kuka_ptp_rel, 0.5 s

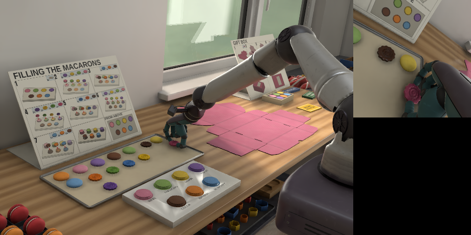R joints 42 77 33 62 -64 17 29, 707 -263 4, 0 0 -100, 97 -26 0, 19, tips 17 24 106, 17 71 107, 7 44 65, -10 40 59, -21 40 53. Torso joints 731. Camera -111 797 599, 57 -74 -34, -77 -63 7

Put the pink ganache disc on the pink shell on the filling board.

PTP_REL {A1 -15.82, A2 -14.98, A3 -22.76, A4 18.00, A5 -5.60, A6 -11.93, A7 31.44}
GRIP(4.1)
SET_middle({middle_x 0.0, middle_y 1.5, middle_z -1.8})
SET_ring({ring_x -0.7, ring_y 1.6, ring_z -2.1})
SET_little({little_x -0.5, little_y 1.3, little_z -2.0})
